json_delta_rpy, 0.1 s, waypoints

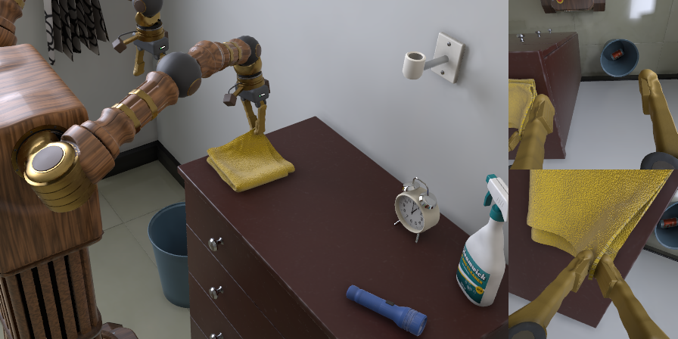R 607 -53 943, 6 -21 -98, -3 98 -21, 3. L 418 144 1046, 0 -1 -100, -23 97 -1, 100. Camera -230 -1236 1943, 45 64 -62, 83 -56 3

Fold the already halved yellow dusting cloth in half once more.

{"right": {"position": {"x": -0.2, "y": 0.5, "z": -0.7}, "rotation": {"roll": -0.1, "pitch": -0.3, "yaw": 0.4}}, "left": {"position": {"x": 0.2, "y": 0.6, "z": 0.3}, "rotation": {"roll": -0.1, "pitch": 0.1, "yaw": 0.8}}}
